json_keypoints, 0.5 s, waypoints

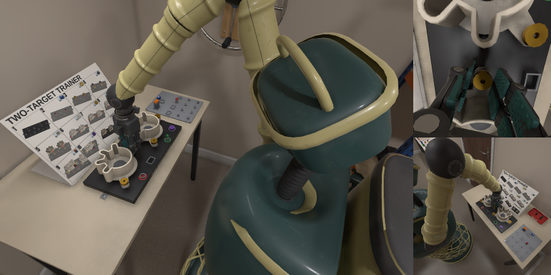R 611 -62 77, 0 0 -100, -100 3 0, 33. Base. Camera 101 324 737, 31 -64 -70, -85 -51 9
{"arm": {"points": [611.2, -62.0, 197.3, 637.2, -62.6, 77.2, 584.4, -60.8, 77.4]}, "base": [0.0, 0.0, 0.000]}

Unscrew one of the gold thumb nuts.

{"arm": {"points": [610.8, -61.8, 197.7, 635.7, -70.0, 77.6, 585.5, -53.3, 77.8]}, "base": [0.1, 0.0, 0.000]}
